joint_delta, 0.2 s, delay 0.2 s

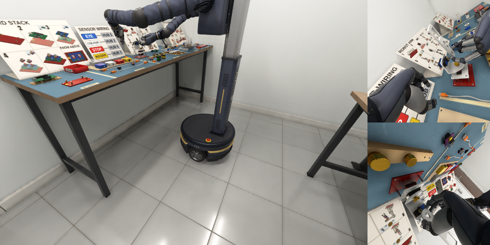R joints 84 10 -117 91 -11 -48 5, 638 86 975, 100 -3 -4, 1 91 -40, 26, tips 15 26 124, 24 67 125, 6 67 125, -10 42 56, -22 42 51. L joints 66 41 -59 60 106 -56 -53, 694 242 981, 15 -21 -97, -55 79 -26, 20, tips 15 -23 124, 15 -71 125, 6 -43 74, -9 -40 66, -22 -39 59. Torso joints 729. Base. Camera -370 1202 1127, 39 -73 -55, -88 -48 2

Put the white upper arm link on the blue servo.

R485491496458473537503485t502516496i499492498m500493497r500500500l500500500 L500499500499500500499501t500500500i500500500m500500500r500500500l500500500 B500500500
